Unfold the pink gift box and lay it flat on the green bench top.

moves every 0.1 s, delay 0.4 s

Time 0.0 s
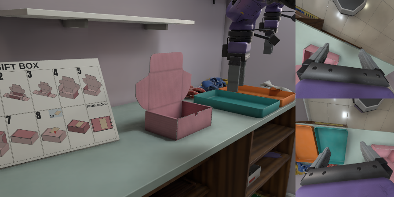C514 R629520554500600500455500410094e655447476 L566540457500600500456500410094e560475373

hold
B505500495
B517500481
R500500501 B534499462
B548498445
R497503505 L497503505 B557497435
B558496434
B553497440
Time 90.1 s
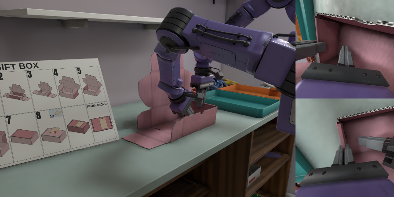C514 R558576540500600500431500428008e613467507 L548586530547574549450568446000e520500432

B459500497
B448501491
B444501491
B448501492
L499501501 B459502494
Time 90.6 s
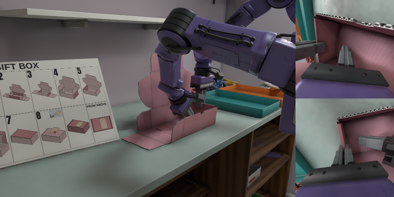C514 R561576534500600500432500427008e618467501 L552587524547573549451568445000e526500425

B475502494
hold
hold
hold
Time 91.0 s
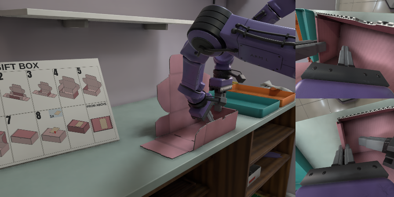C514 R579576520500600501432500427008e633467488 L569586510546574549450568446000e541500413

hold
hold
hold
hold
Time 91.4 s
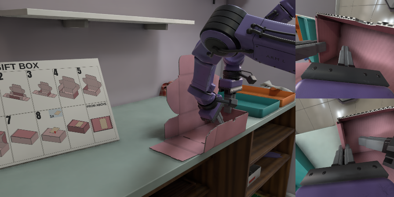C514 R582576520500600500431500428008e636467487 L572586510547574549449568446000e543500412

hold
hold
hold
L501501501 B500500500
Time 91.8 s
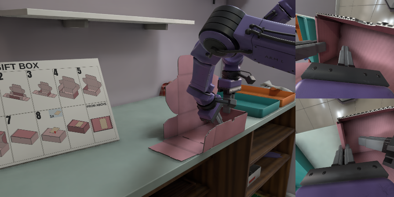C514 R581576519500600500431500428008e636467487 L571586510547574549450568446000e543500412

L501502501
L502504502
L502504502
L502504502
L501504502
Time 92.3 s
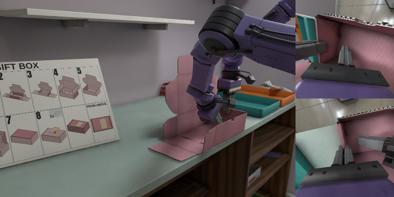C514 R581576519500600500431500428008e636467487 L571586510547574549450568446000e543500412

hold
hold
hold
hold
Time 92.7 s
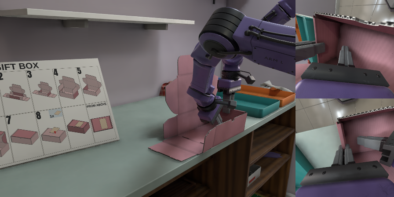C514 R581576519500600500431500428008e636467487 L572587511547574549450568446000e543501413

L500503500
L500506500
L500508500
L500509500
L500510500
L500512500
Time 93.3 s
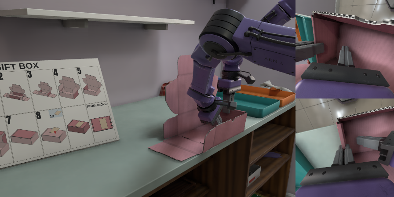C514 R581576519500600500431500428008e636467487 L572588511547574549450568446000e543502414

hold
hold
hold
R499499500 L500512500
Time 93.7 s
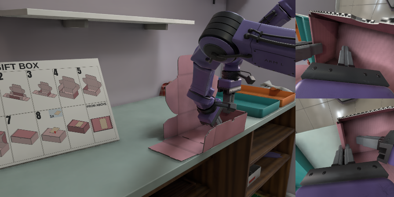C514 R581576519500600500431500428008e636467487 L572589511547573549450568447000e543503414

R499498500 L500514500
R499497500 L500515500
R499495500 L500515500
R499494501
R499492501499500501500 L500516500
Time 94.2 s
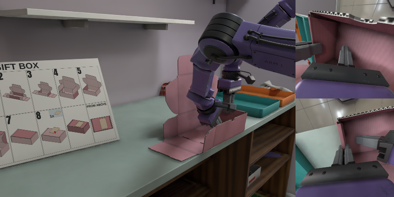C514 R581576519500600500431500428008e636467487 L572590511548572550450569447000e543504413

R499491501
R499491500498500502500
R499491500497500503500
R499491500496500504500
R499491501495500505500
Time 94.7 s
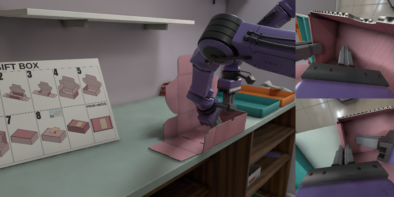C514 R581576519500600500431500428008e636467487 L572590511548572550451569448000e543504413

R499491501494500505500
R499490500493500506500
R499490500493500506500
R499490500493500507500
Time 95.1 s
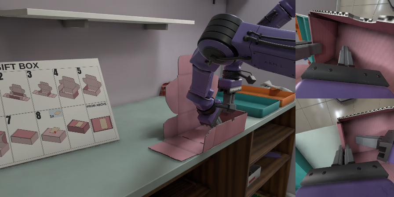C514 R581576519497600497431496428009e637467489 L572590511548572550451569448000e543504413

R499490500493500506500
R499490500492500506500
R499490500492500506500
R499490500492500507500
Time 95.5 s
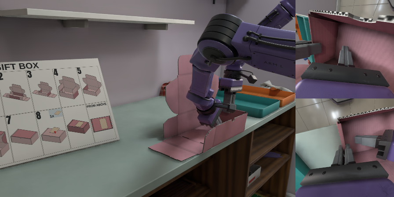C514 R581576519492599493431489428010e640466493 L572590511548572550451569448000e543504413

R499490500493500507500
R499490500493500506500
R499490500493500506500
R499490500493500505500
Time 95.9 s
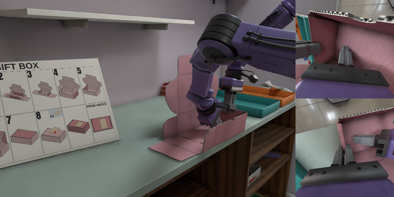C514 R581576519487598487432482429011e643466497 L572590511548572550450569448000e543504413

R499491500494500505500
hold
hold
hold
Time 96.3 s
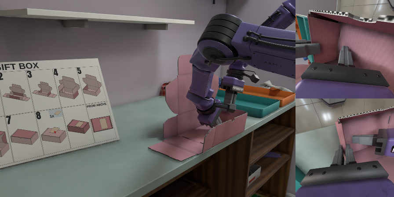C514 R581576519482597482433475430012e646467502 L572590511548572550450569448000e543504413

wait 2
R500493500
R500494500498499501500
R500496499499499501500
R499498499500499500514
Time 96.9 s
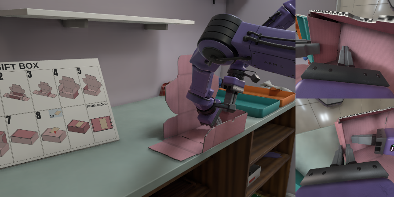C514 R581576519481596480433472431012e647467503 L572590511548572550450569448000e543504413

R499499499500499500511
R499501501499500500507
hold
R498502503498500501506 L500517500
R499499503
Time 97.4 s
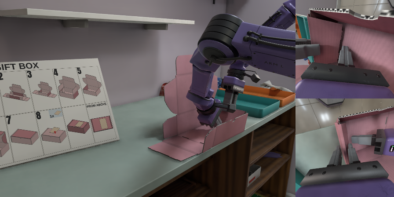C514 R581575518481596481434473430028e647466502 L572590511548572550450569448000e543504413

R499496503499500501505
R498494504
R498493504499500500503
R498493504
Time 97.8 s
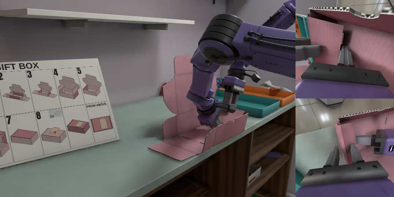C514 R581575518480596480434472431037e648467503 L572590511548572550450569448000e543504413

R499495503
R499497503
hold
hold
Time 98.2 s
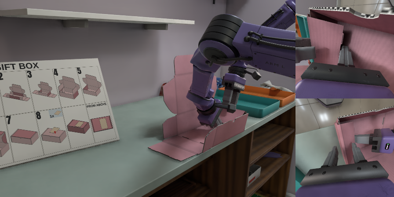C514 R581572519480596479434471431045e649466503 L572590511548572550450570448000e543504413

hold
hold
hold
R498503503
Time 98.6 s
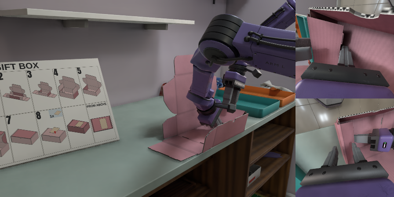C514 R582571519480596479434471431045e650465503 L572590511548572550450570448000e543504413

R497504504
R496504505
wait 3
R499502503499500500496
R501499505498500502500
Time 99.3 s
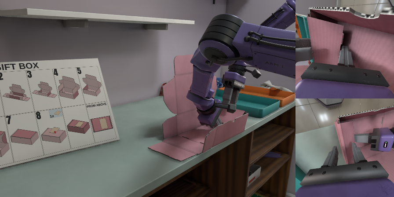C514 R581571520480596479434471431045e649466503 L572590511548572550450569448000e543504413

R503495507495500504492
R506492510492501507500
R508491512489501510490
R509494513488501512500
R508497512487500513492
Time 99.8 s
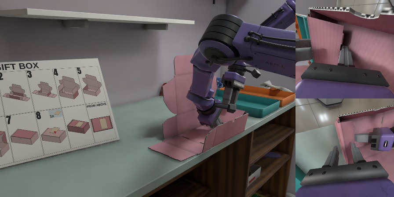C514 R582571520479595478434470431033e651466505 L572590511548572550450570448000e543504413

R506502510486500513500
R504507509485500513493
R503513508485500513500
R502518507485500514494
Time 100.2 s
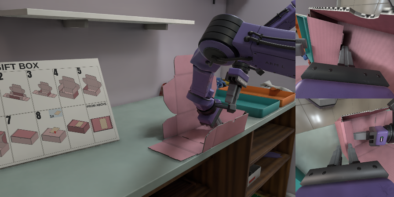C514 R585568523468589468438454436015e662468515 L572590511548572550450569448000e543504413

R500519504485500514500
R498519501486500514500
R493516496486500513500
R489514493487501512500
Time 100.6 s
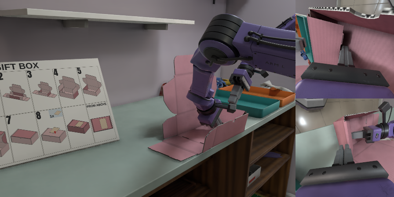C514 R587570525453574452448433447000e672478526 L572590511548572550450569448000e543504413

R488512491489500510500
R489511493492501508500
R493507496
hold
